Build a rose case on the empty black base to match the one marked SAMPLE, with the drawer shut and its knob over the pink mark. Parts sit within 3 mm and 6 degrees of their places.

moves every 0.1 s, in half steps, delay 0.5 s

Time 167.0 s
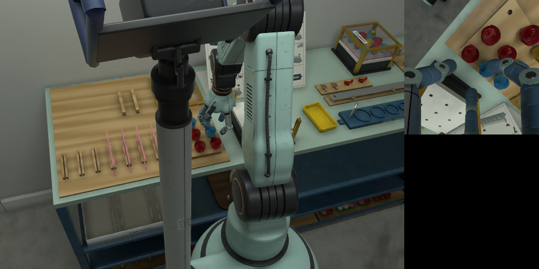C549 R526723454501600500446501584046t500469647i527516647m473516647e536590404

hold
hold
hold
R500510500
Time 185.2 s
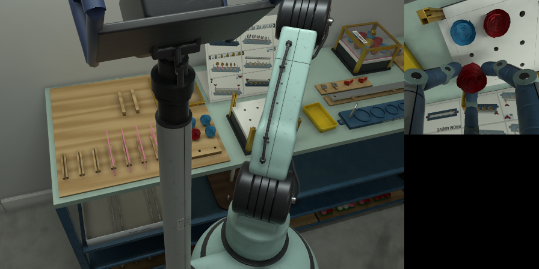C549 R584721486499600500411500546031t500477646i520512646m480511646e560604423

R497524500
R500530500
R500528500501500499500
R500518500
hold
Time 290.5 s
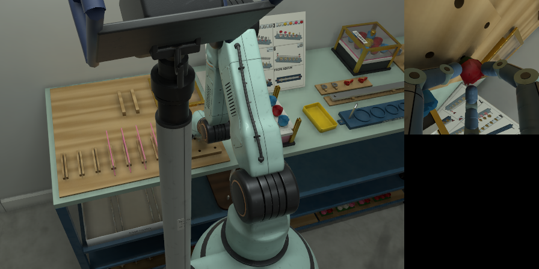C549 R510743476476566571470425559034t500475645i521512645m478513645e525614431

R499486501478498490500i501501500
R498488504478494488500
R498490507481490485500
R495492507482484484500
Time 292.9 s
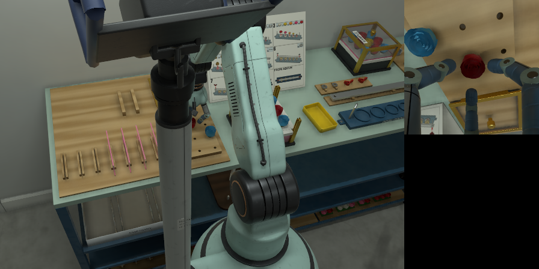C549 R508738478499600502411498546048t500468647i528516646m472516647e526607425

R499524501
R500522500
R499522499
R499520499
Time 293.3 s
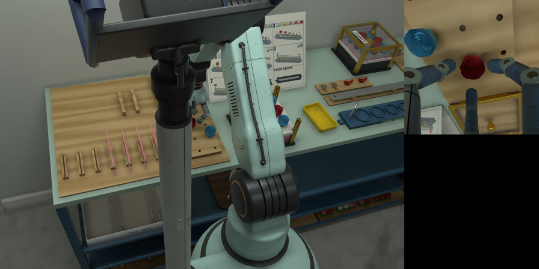C549 R508739478500600500411500546048t500468647i528516646m472516647e525608426

R500514500
hold
R500500500
hold
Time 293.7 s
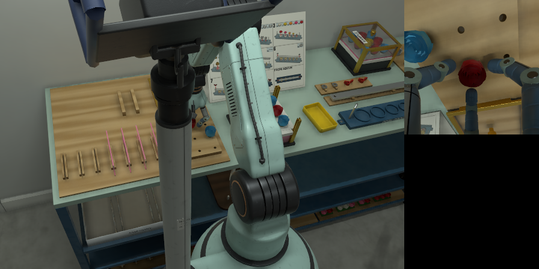C549 R508744478500600500411500546048t500468647i528516646m472516647e524611428

Rt500506500i496498500m504498500
hold
Rt500511500i492495500m509495500
Rt500506500i491495500m506496500
Rt500506500i496498500
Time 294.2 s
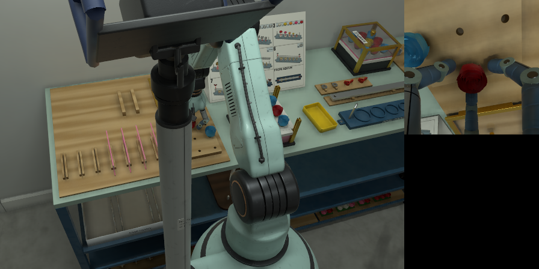C549 R508746478500600500411500546048t500468647i528516646m472516647e524613430

Rt500504498m504498498
Rt500508496i492495496m510495495
Rt500512494i486491492m515492492
Rt500512495i485491492m515491493
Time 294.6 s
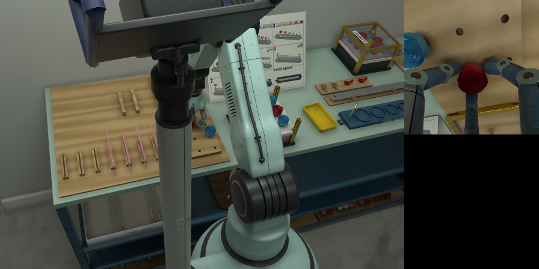C549 R508746478500600500411500546033t500477647i522513647m478512647e524613430

hold
hold
Rm515492493
hold
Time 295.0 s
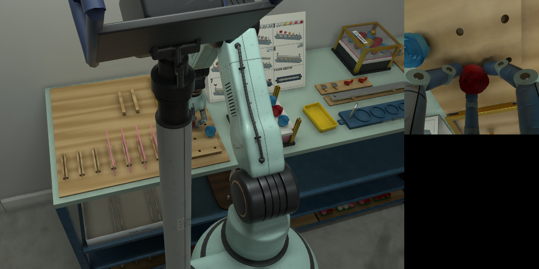C549 R508746478500600500411500546031t500478646i522513647m479512646e524613429

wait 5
R500498500
R500494500
R500492500
R500492500
R500492500
R500490500
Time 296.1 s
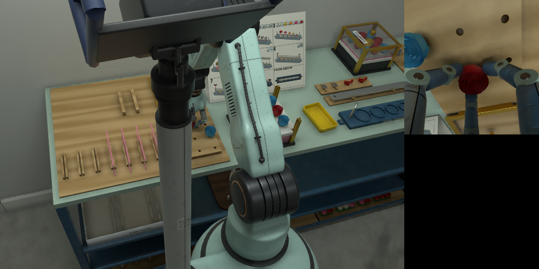C549 R508746478500600500411500546030t500479646i521512646m479511646e524613429

R500490500
R500488500
R500486500
R500488500
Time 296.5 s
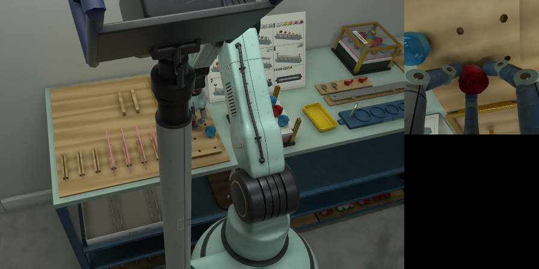C549 R508745478500600500411500546030t500479646i521512646m479511646e524612429

R500494500
R500498500
hold
Ri486491493m515493493
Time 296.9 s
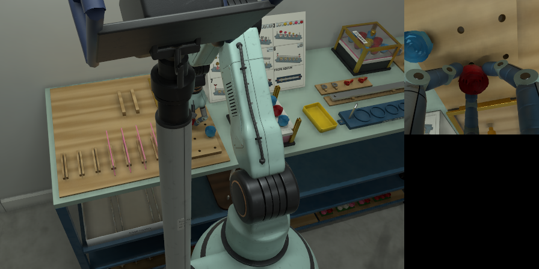C549 R508742478500600500411500546030t500479646i521512646m479511646e525610428

R500498500
R501488499
R503478500
R504464502
R508452503
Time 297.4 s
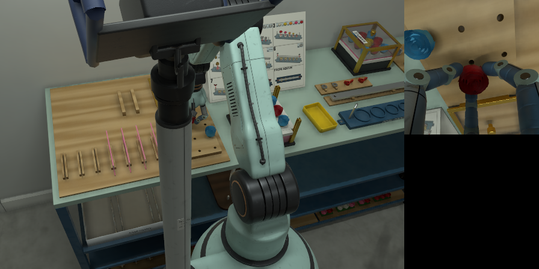C549 R508741478500600500411500546030t500479646i521512646m479511646e525609427

R517442504
R524438505
R534440507
R541446509
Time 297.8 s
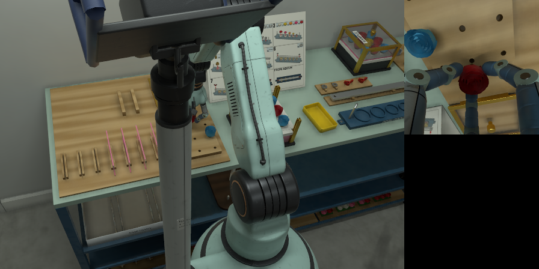C549 R508738478500600500411500546030t500479646i521512646m480512646e525608425

R549452512499500499500
R555460512
R560472516
R566484519
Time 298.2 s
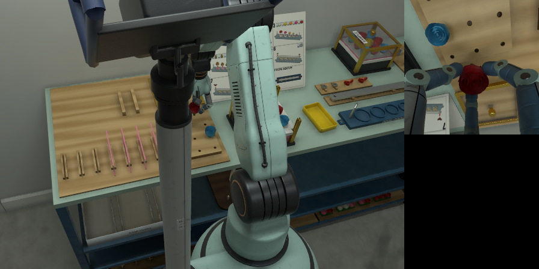C549 R512726478499600500411499546030t500479646i521512646m480512646e529602420

R569492519
R569496519
R569498519
R569498519
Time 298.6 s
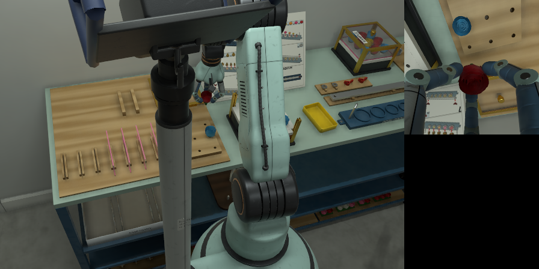C549 R522716481500600500411500546030t500479646i521512646m480512646e534597415

R567498517
R567498517
R567500517
R567502517
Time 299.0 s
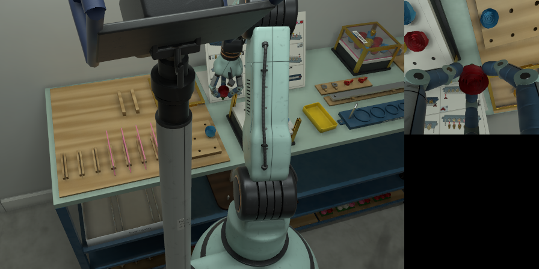C549 R536713485500600500411500546030t500479646i521512646m480512646e540598416

R566510519
R562520517
R545534513
R525542507
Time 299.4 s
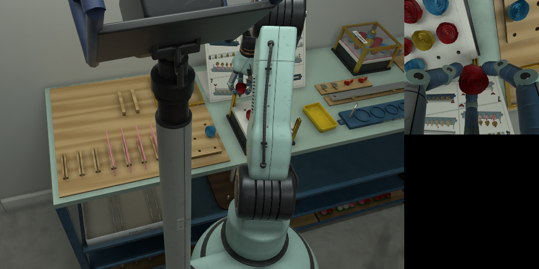C549 R551713489500600500411500546030t500479646i521512646m480512646e545599419

R508536503
R500526500
R499514499
hold
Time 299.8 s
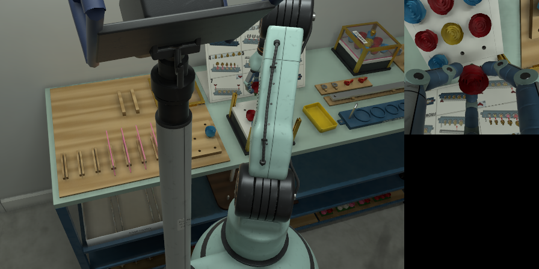C549 R565715493500600500411500546030t500479646i521512646m480512646e551603423

R500500500
hold
R500502500
R500512500
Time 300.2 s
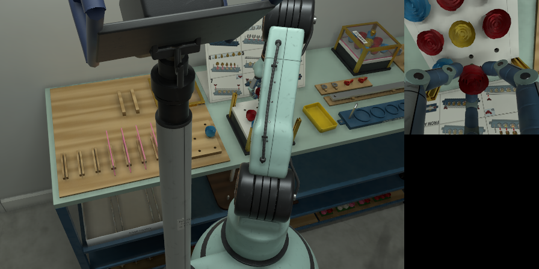C549 R568723494500600500411500546030t500479646i521512646m480512646e553607427

R500524500
R501528501
R503526500
R503516500
hold
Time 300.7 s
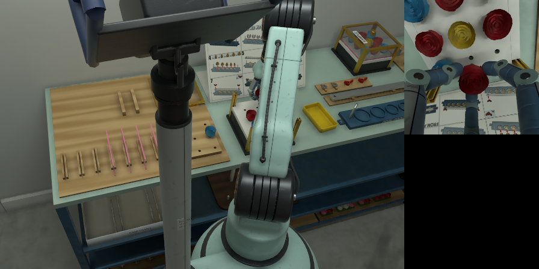C549 R568724494500600500411500546030t500479646i521512646m480512646e553607428

R500500500501498499500
hold
R500500500500500500500i485492493m515493494
hold
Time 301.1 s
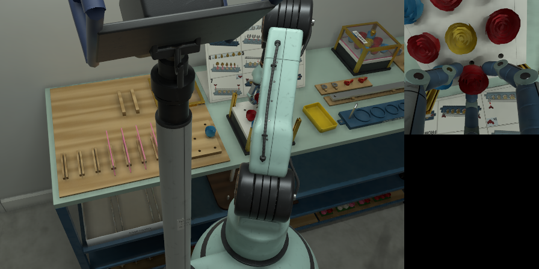C549 R569729494500600500411500546030t500479646i521512646m480512646e554610430

R500504500
R500510500
R500512500
R500512500
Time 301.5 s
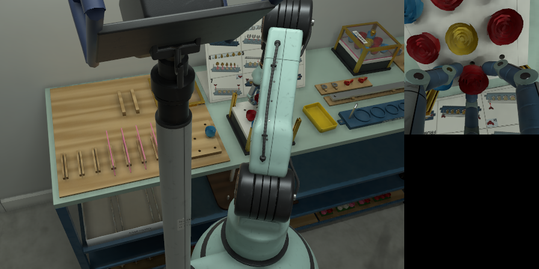C549 R569729494500600500411500546030t500479646i521512646m480512646e554610430

R500512500
R500512500
R500512500
R501510499
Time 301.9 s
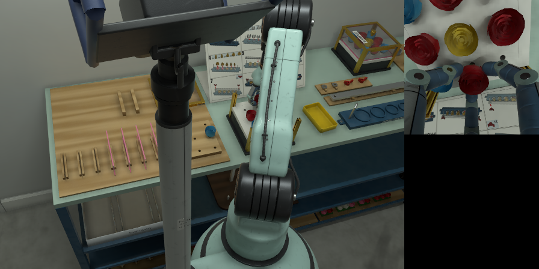C549 R569731494500600500411500546030t500479646i521512646m479512646e554610431

R501506499
hold
hold
Rt500506498i492496497m508496497
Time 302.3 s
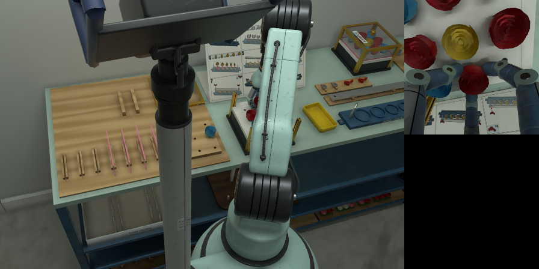C549 R569733495500600500411500546030t500479646i521512646m479512646e554612432

Rt500499500i499500500m501500500
Rt500498500i502501500m498501500
Rt500496500i503502500m497502500
hold
Ri502501500
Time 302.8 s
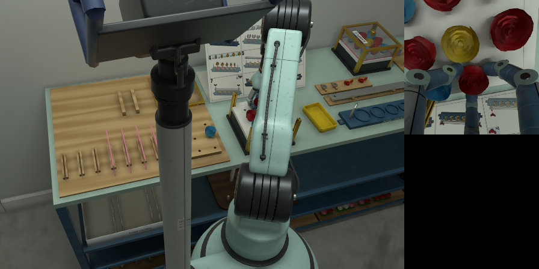C549 R569734494500600500411500546030t500479646i521513646m479512646e554612432

Rt500498500i500499500
Rt500498500i500499500
hold
Rt500499500
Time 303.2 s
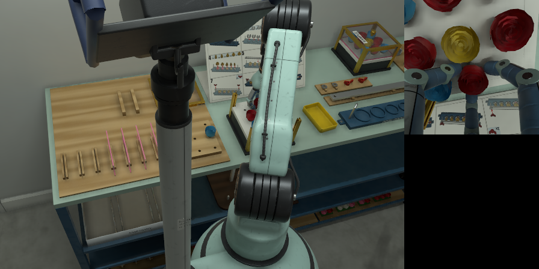C549 R569734494500600500411500546038t500475647i524514646m476514647e554612432

R501494501t500505500i491495500m504497500
R501480501
R500470500t500499500i501501500m499500500
R500468500t500496500i505503500
R500464500t500494499i507504499m497503499
R500454500t500497500i504502500m498502500
R500446500t500497500i503502500m497502500
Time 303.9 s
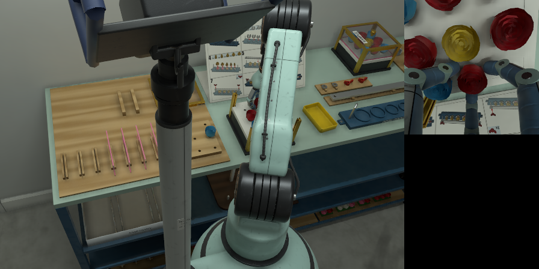C549 R569733495500600500411500546034t500475647i521512647m477513647e554612432

R500446500t500499500
R499460501
R500480503
hold
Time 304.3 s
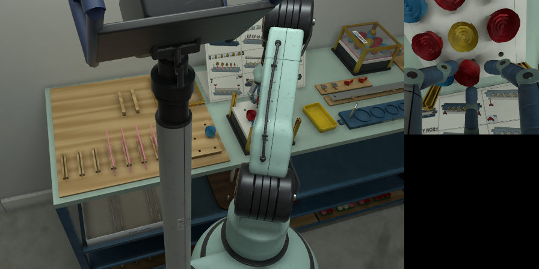C549 R569726495500600500411500546042t500471646i525514646m475514646e554609429

hold
hold
R501516499t500499500
R504534499i501500500m499500500
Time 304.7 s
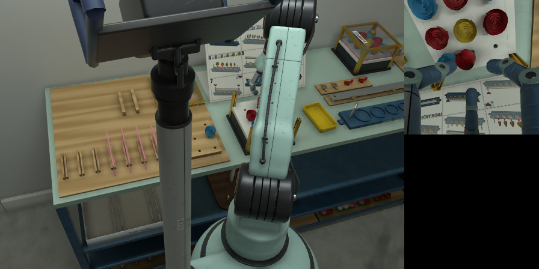C549 R569716495500600500411500546046t500469646i527516647m473516647e553604425

R506542500t500499500
R506536500t500499500
R504522499
hold
hold
